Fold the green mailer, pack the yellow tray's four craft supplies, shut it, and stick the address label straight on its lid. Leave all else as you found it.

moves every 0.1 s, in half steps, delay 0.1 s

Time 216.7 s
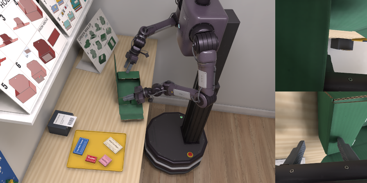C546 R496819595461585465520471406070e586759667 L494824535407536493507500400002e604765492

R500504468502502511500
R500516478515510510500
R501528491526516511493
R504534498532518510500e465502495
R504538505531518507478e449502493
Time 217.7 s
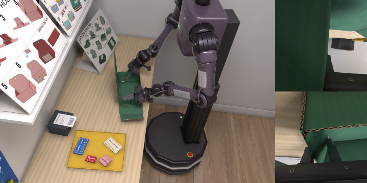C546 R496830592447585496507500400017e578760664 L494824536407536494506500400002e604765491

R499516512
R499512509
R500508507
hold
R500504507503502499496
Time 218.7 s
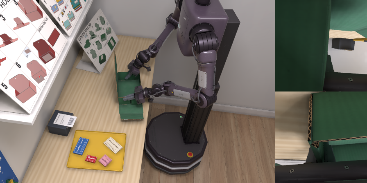C546 R496833593447585496507499400010e578760664 L494824536407536494506500400002e604765491

R498518506 L506508502
R499522504 L509508504
R499522504
R498524506 L509508504
R498526506
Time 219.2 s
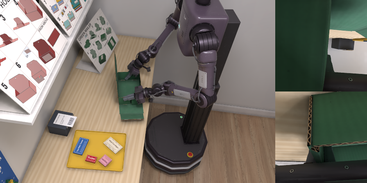C546 R496834593448585496507500400009e578760663 L494824536407536494507500400002e604765492

R498528506
R498530506
R498532506
R498534506 L505508506500500507514
R498536506 L505508506500502507508
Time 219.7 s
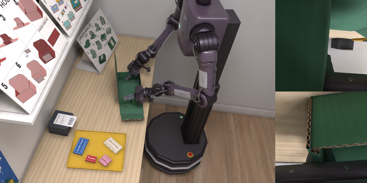C546 R496835593449586496507499400010e578761662 L494824536407536493507500400002e604765492

hold
hold
L505510503
L505512503499500504500
L506512502
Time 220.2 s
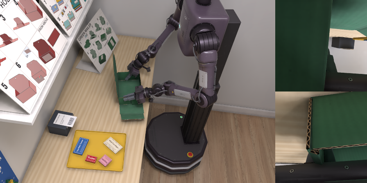C546 R496835593449586496507499400009e578761662 L494823536406534494506500400010e604765492

hold
hold
R497536505
R498538506
R497540505
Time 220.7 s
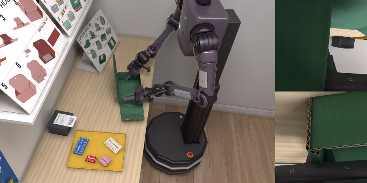C546 R496835593450586495507499400009e578761662 L494823536406533494507500400010e604765492

hold
R497540505
hold
hold
R497528505
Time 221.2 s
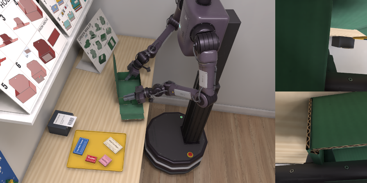C546 R496835593450587496507499400010e578761661 L495823536406533494507501400010e604765492

R497516505
R497506505
R495500507502502508506
R495498507
R495496507
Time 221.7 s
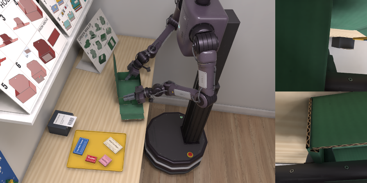C546 R496835593450586496507500400010e578761662 L494823536406534494507500400010e604765492

hold
hold
R494498505499502504500
hold
hold
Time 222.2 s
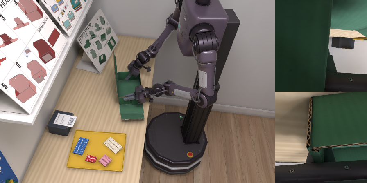C546 R497835593449586496507500400009e578761663 L495823536406534494506500400010e604765492

R494504505
R494510505
R494516505
R495522507
R495528507
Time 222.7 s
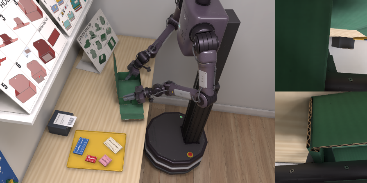C546 R497835593449586496507500400009e578761662 L494823536406534494507500400010e604765492

R497532505
R497536505
R497538505
R497538505
hold
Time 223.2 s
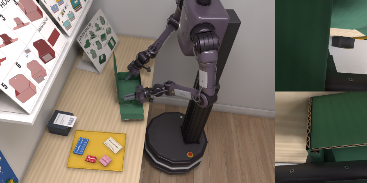C546 R496835593449586496507500400009e578761662 L495823536406533494506500400010e604765492

hold
R497538505 L496502499500500500500
hold
hold
hold
L496502499500500500500
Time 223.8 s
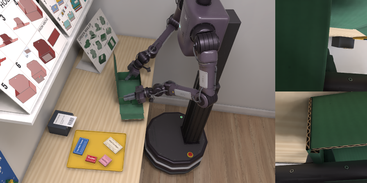C546 R496835593449586496507500400009e578761662 L495823536406534494507500400010e604765492

hold
hold
hold
hold
R496528502501498506500 L494502501500500500512
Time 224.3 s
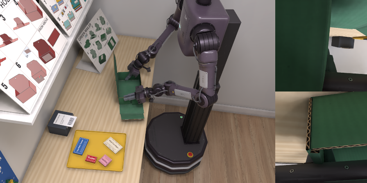C546 R496835593449586496507500400009e578761662 L495822536406534494507500400010e604765492

R494520501501494506500 L497498501
R494514501 L507470497501502498500
R494510501 L518444488504504491500
R496508502 L525456461508506479500
L525480439509508470478
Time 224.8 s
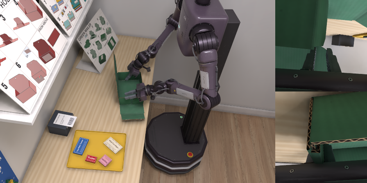C546 R496835593449586495509500400009e578761662 L498814532409542498504503400022e608760482

L524492431511510466500
L521494432511510466500
L524494431511510466500
L528496432512510465500
L526500435512510465500e470400421
